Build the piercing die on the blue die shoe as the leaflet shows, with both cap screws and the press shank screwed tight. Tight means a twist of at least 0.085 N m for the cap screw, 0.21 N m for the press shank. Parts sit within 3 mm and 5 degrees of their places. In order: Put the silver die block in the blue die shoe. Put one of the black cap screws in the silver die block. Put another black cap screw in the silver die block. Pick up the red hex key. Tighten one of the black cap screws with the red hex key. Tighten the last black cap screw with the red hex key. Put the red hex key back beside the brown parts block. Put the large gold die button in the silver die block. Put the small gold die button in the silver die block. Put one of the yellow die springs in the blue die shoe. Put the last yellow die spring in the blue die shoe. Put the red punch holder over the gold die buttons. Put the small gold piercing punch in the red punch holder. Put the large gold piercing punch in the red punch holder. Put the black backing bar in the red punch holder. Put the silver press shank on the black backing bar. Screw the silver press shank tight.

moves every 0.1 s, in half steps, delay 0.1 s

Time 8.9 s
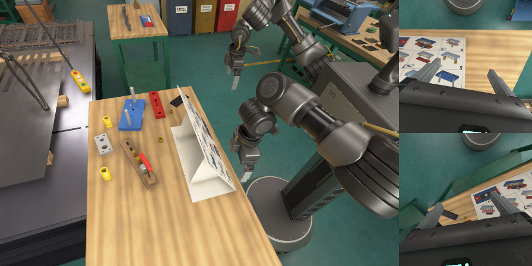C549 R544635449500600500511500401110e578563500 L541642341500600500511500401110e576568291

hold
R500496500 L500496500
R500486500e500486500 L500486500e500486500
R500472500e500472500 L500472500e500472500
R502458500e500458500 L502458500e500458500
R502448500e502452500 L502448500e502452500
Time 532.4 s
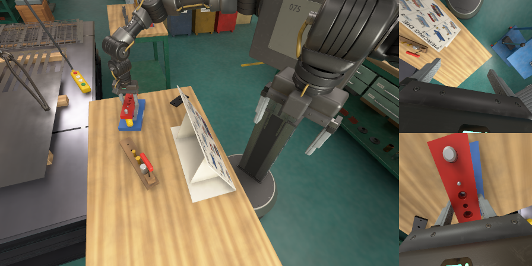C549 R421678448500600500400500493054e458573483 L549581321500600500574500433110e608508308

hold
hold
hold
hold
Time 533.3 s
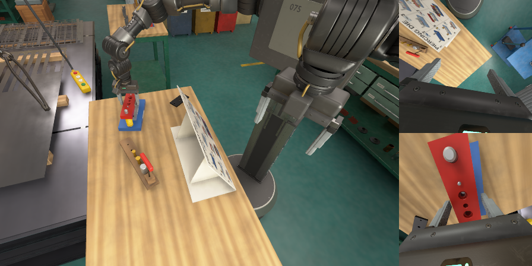C549 R421678448500600500400500493070e458573482 L549581321500600500574500433110e608508308

hold
R500488502
R502474502498500500500
R502452500
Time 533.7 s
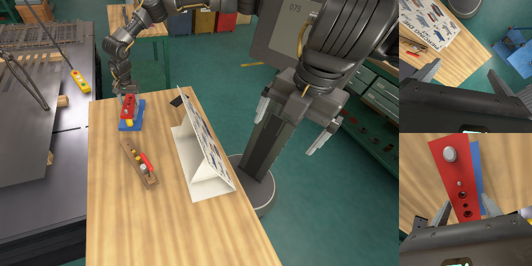C549 R421677448500600500400500493070e458573482 L549581321500600500574500433110e608508308

R503440495500500500493
R508444476500500500500
R511456456500500500485
R514466439
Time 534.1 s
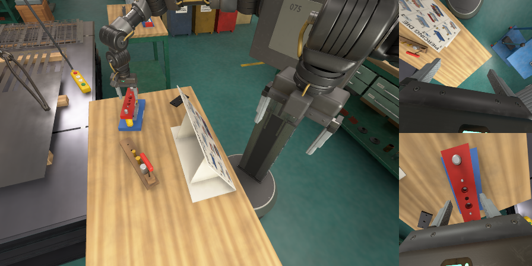C549 R422667446500600499400500493057e458568486 L549581321500600500574500433110e608508308

R513472433500500500497
R517484430
R519496430500500500496
R519502430
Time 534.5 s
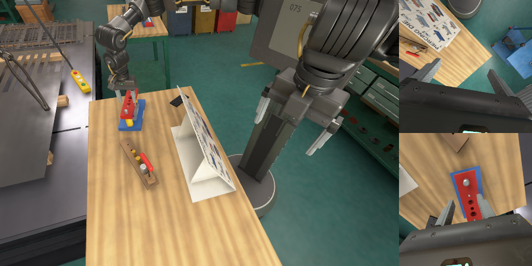C549 R425662433500600499400500493048e456566480 L549581321500600500574500433110e608508308

R517504430500500500497
R519506430
R521508428500500500497
R519506428
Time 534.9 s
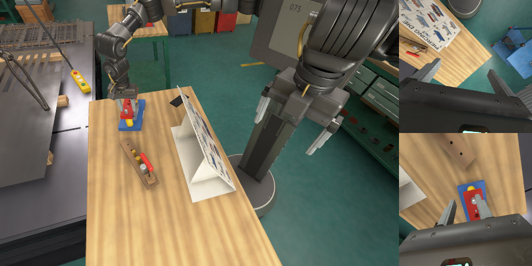C549 R428663420500600500400500493042e456568469 L549581321500600500574500433110e608508308

R519504428500500500496
R519502430
R519504430
R519508432
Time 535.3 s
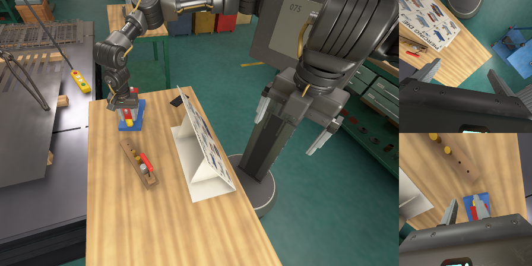C549 R432664406500600500400500493038e457570457 L549581321500600500574500433110e608508308

R518514434500500500497
R518522436
R518530436
R518534438
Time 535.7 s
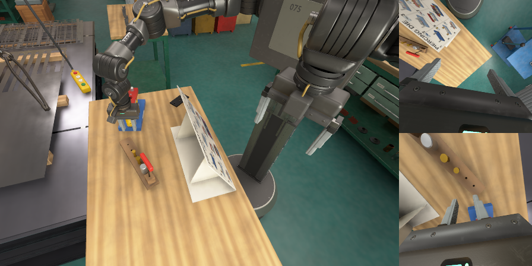C549 R435668393500600500400500493035e460572444 L549581321500600500574500433110e608508308

R516536439
R513542445
R513548453
R508546472
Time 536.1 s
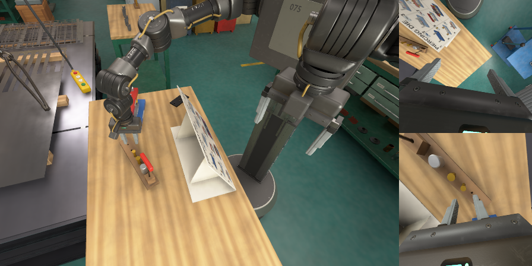C549 R438675382500600500400500493035e466578430 L549581321500600500574500433110e608508308

R504538487
R500522498
R500510500
hold
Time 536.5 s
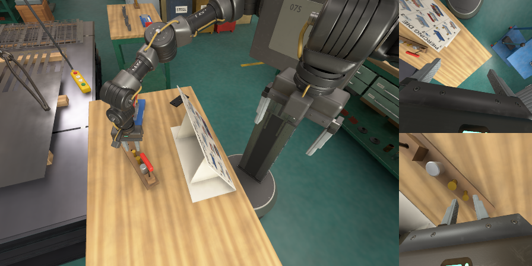C549 R439682379500600500400500493035e472583422 L549581321500600500574500433110e608508308

hold
hold
hold
hold
hold
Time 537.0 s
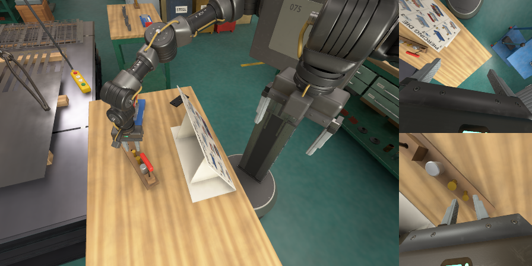C549 R439682379500600500400500493035e472583422 L549581321500600500574500433110e608508308

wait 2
R500502500500500500495
R500506500
R500510502
R500512502
R500514502
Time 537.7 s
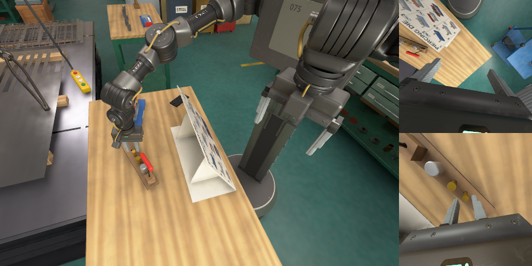C549 R439683379500600500400500493030e473584422 L549581321500600500574500433110e608508308

R500514500
R500514500
R500512500
R500512500
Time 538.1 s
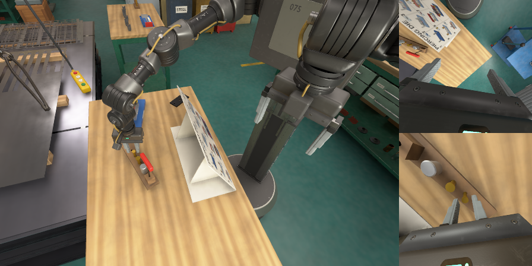C549 R439685380500600500400500493030e474586420 L549581321500600500574500433110e608508308

R500510500
hold
hold
hold
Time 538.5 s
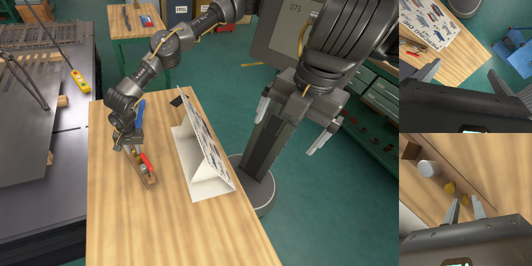C549 R439687380500600500400500493030e476588419 L549581321500600500574500433110e608508308

R500500500500500502494
hold
R500498500500500500494
hold
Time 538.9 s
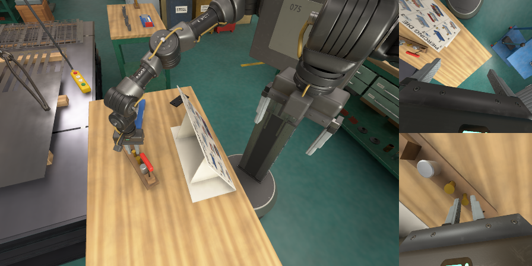C549 R439687380499600500400499493020e476588419 L549581321500600500574500433110e608508308

R500500500500500500494
hold
R502500500500500500495
hold
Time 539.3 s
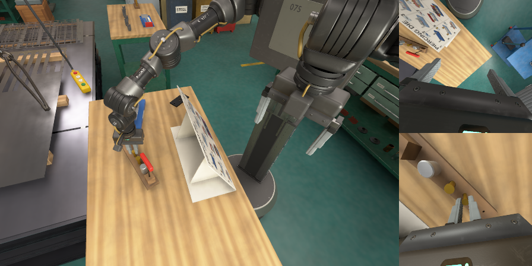C549 R439687380499600500400499493015e476588419 L549581321500600500574500433110e608508308

R500500500500500500495
R500500502500500500504
hold
hold
R500500500
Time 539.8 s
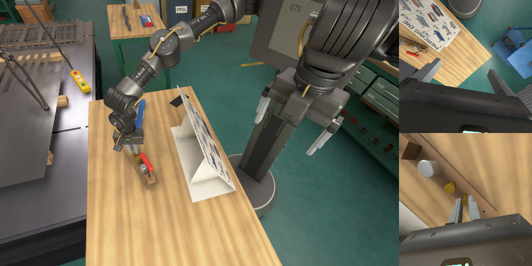C549 R439687380499600500400499493015e475588419 L549581321500600500574500433110e608508308

hold
hold
hold
hold
hold
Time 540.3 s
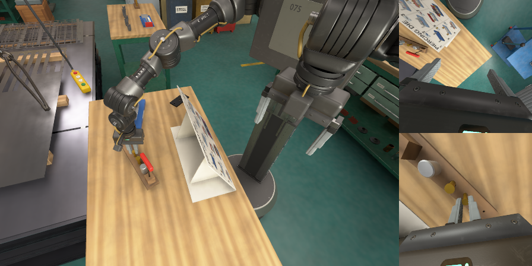C549 R439687380500600500400500493015e476588419 L549581321500600500574500433110e608508308

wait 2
R500498500
R500494500
R500490500
R502486500
R502484500
R500482500
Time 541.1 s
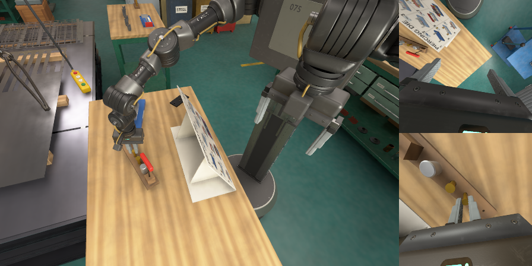C549 R439686379500600500400500493015e474586420 L549581321500600500574500433110e608508308

R500480500
R500478500
R500476502
R502476502
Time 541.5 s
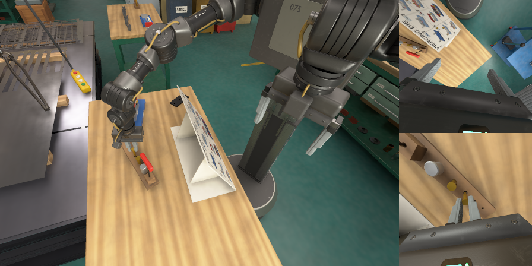C549 R439682379499600500400499493015e472584422 L549581321500600500574500433110e608508308

R502474500
R500474500
R500480500
hold
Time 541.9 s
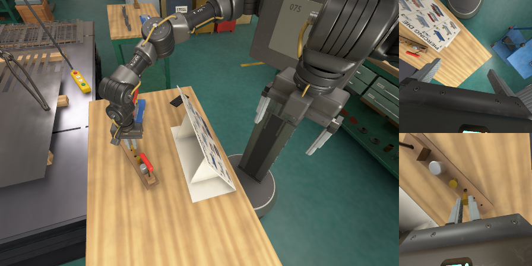C549 R439677379499600500400499493015e469580425 L549581321500600500574500433110e608508308

hold
hold
hold
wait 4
R499486506
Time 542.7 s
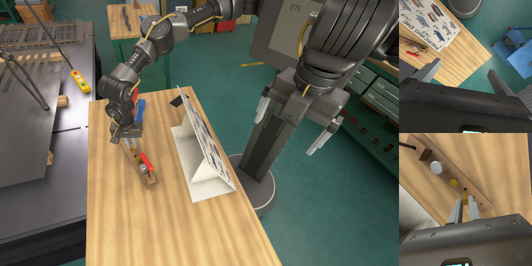C549 R439676379500600500400500493015e469579425 L549581321500600500574500433110e608508308

R498472512
R493456519
R494448527
R492450540
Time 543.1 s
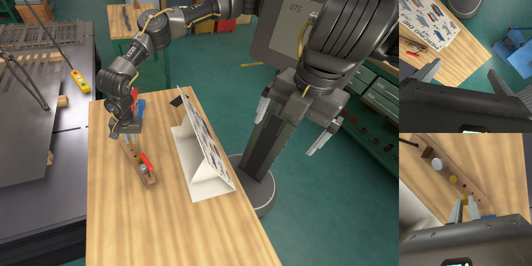C549 R438671382499600500400499493015e466576429 L549581321500600500574500433110e608508308

R492458550
R489470559
R490480564
R489484569
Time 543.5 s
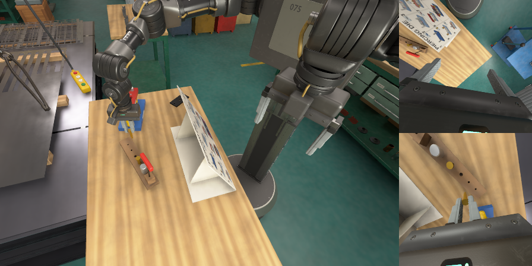C549 R437663392499600500400499493015e460571441 L549581321500600500574500433110e609508308

R489482569
R487480569
R489482569
R489484569
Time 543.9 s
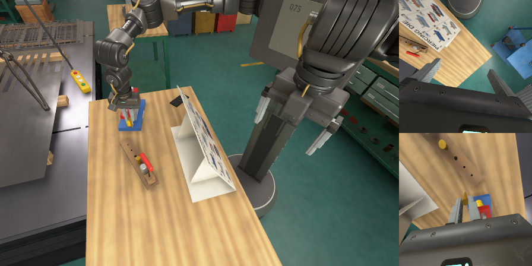C549 R434660405499600500400499493015e457568455 L549581321500600500574500433110e609508308

R489486569
R485488571
R483492570
R481496572
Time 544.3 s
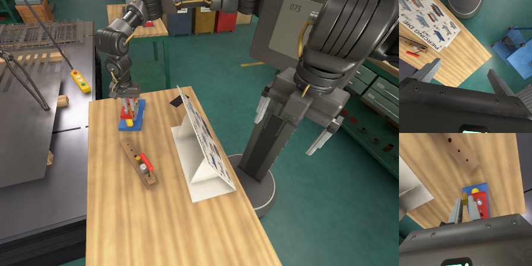C549 R432657418499600500400499493015e456566468 L549581321500600500574500433110e609508308

R481500570
R481500570
R481498568
R474500565
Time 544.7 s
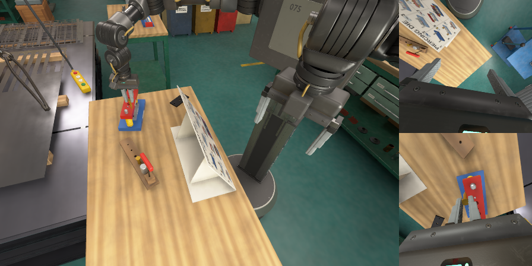C549 R428657432500600500400500493015e456565479 L549581321500600500574500433110e609508308

R471506557
R469508546
R473508531
R482504515
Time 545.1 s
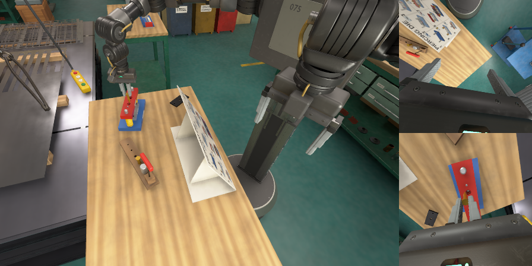C549 R422658442500600500400500493015e457565485 L549581321500600500574500433110e609508308

hold
hold
hold
hold
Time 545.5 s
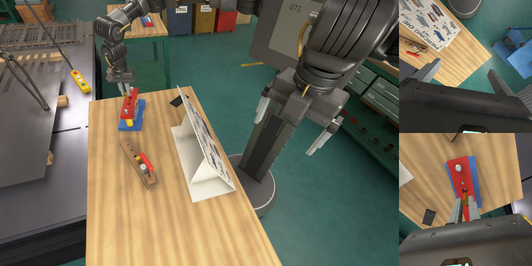C549 R421659443500600500400500493015e457565486 L549581321500600500574500433110e609508308

hold
hold
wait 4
R502502498
R502504498
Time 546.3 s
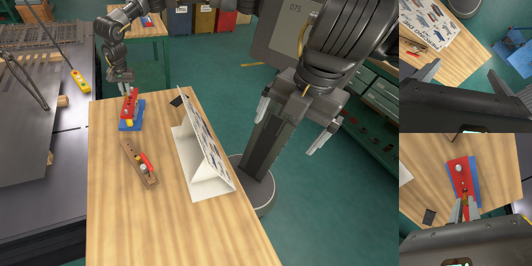C549 R421659443500600500400500493015e457565486 L549581321500600500574500433110e608508308

R501506496
R500506498
R500506498
R500506500
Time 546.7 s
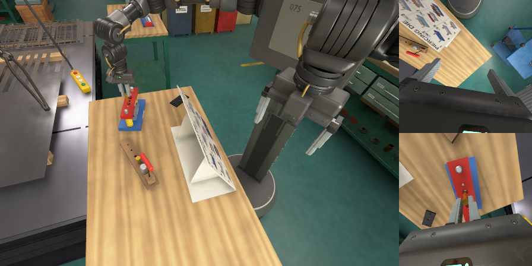C549 R421660443500600500400500493015e457565485 L549581321500600500574500433110e608508308

R502506500
R502506500
R502506500
R500506500
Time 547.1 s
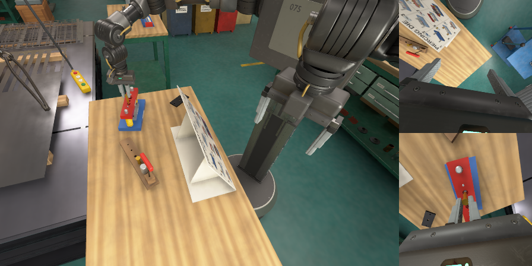C549 R421661443500600500400500493015e457566484 L549581321500600500574500433110e608508308

R500506500
R500506500
R500506500
R500506500
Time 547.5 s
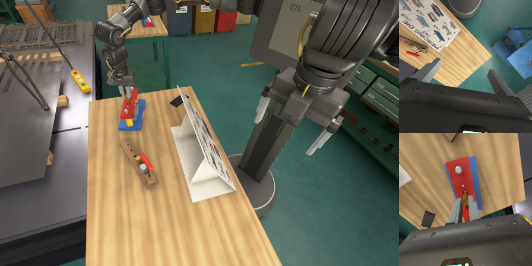C549 R421662443500600500400500493015e457567484 L549581321500600500574500433110e608508308

R502506500
R502506500
R502506500
R502506500
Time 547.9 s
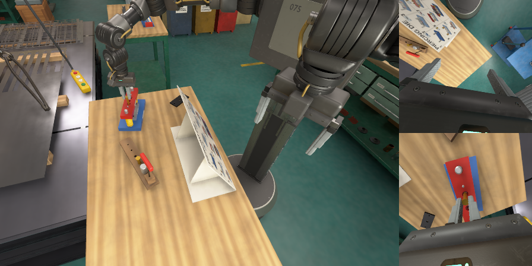C549 R421664443500600500400500493015e457567484 L549581321500600500574500433110e608508308

R502506500
R500506500
R500506500
R500506500
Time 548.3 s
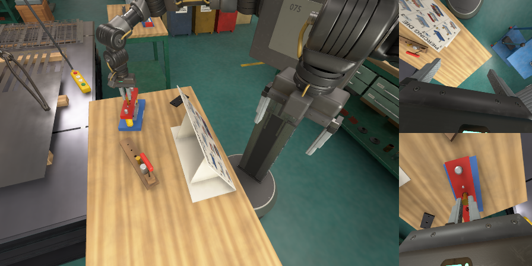C549 R421665443500600500400500493015e457568483 L549581321500600500574500433110e608508308

R500506500
R500508500
R500508500
R500508500
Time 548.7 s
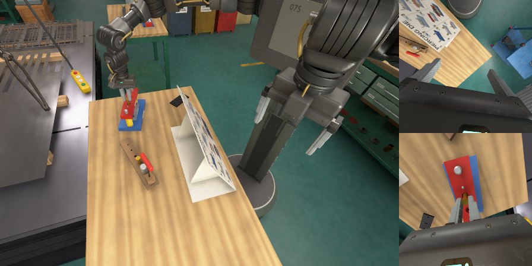C549 R421667443500600500400500493015e457569483 L549581321500600500574500433110e608508308

R502506500
R502508500
R502510500
R500510500
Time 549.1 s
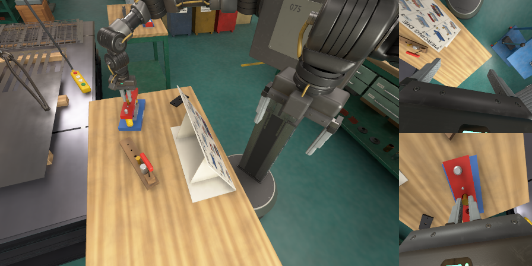C549 R421668443499600500400499493015e457570483 L549581321500600500574500433110e608508308

R500510500
R500508500
R500508500
R500506500
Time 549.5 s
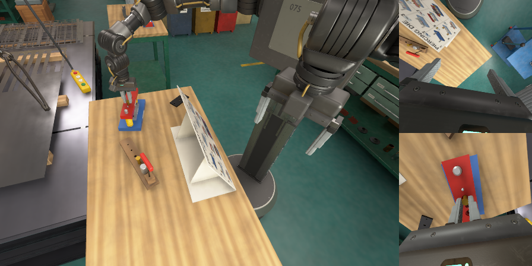C549 R421670443500600500400500493015e457571482 L549581321500600500574500433110e608508308

R502506500
R502506500
R502506500
R500504500
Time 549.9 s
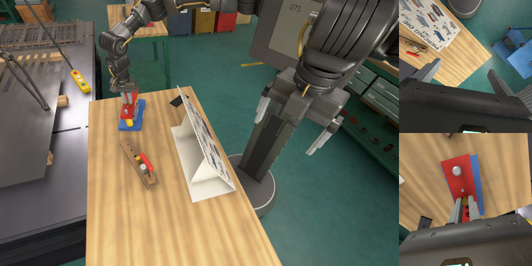C549 R421672443499600500400499493015e457571482 L549581321500600500574500433110e608508308

hold
hold
R502500500
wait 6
R500500500500500498519
hold
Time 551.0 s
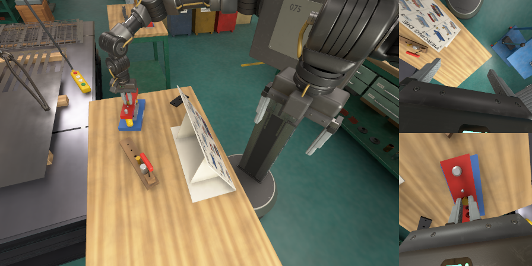C549 R421672443500600500400499493015e457572481 L549581321500600500574500433110e608508308

hold
hold
hold
hold
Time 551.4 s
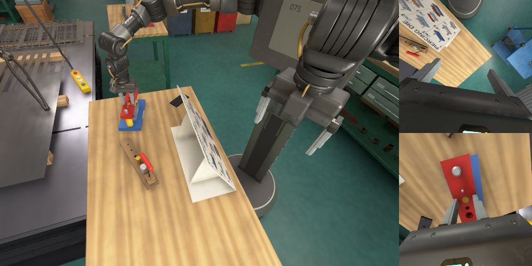C549 R421672443500600500400500493034e457572481 L549581321500600500574500433110e608508308

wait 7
R502484500500498502504
R501470496500498502503
R505458483e494472499
R511460466
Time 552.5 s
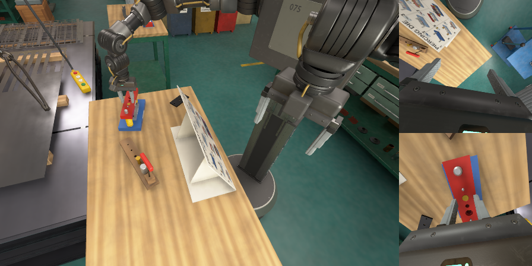C549 R421669442499600500400499492036e457571482 L549581321500600500574500433110e608508308

R517466444
R520478434
R522486425
R522494427
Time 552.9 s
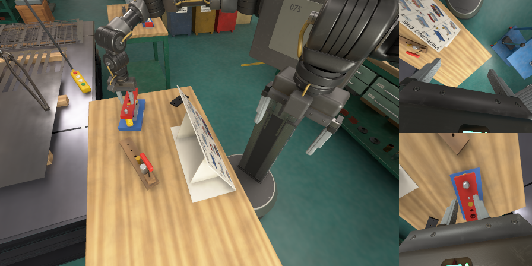C549 R424663432499600500400499492037e456567478 L549581321500600500574500433110e609508308

R524500425500500500504
R526506427
R529508428
R529506428500500500497
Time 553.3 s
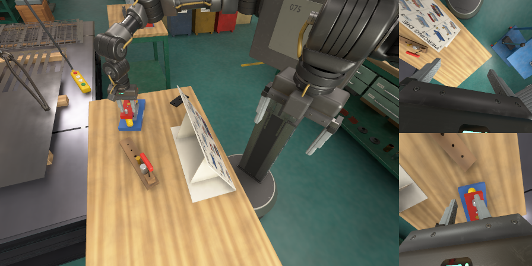C549 R429663418499600500400499492041e456568467 L549581321500600500574500433110e609508308

R527504429
R527506429
R525508429
R524508427
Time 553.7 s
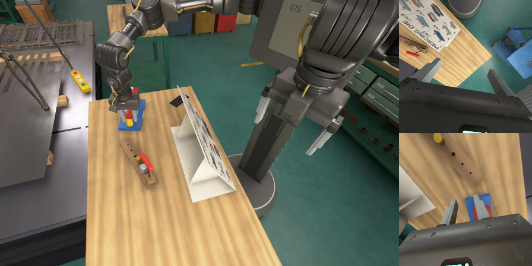C549 R434664404500600500400500492038e457570456 L549581321500600500574500433110e608508308

R524508427
R527510429
R527520431
R523530433
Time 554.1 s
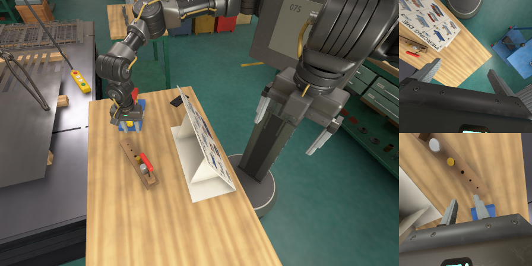C549 R439666390500600500400500492038e460572443 L549581321500600500574500433110e609508308

R522536436
R520538436
R521544442
R520546446
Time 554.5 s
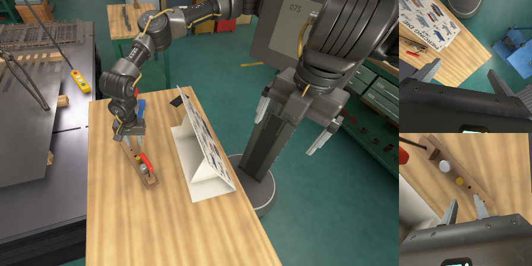C549 R443673378500600500400500492038e467577429 L549581321500600500574500433110e609508308

R516544461
R510536476
R504522489
hold
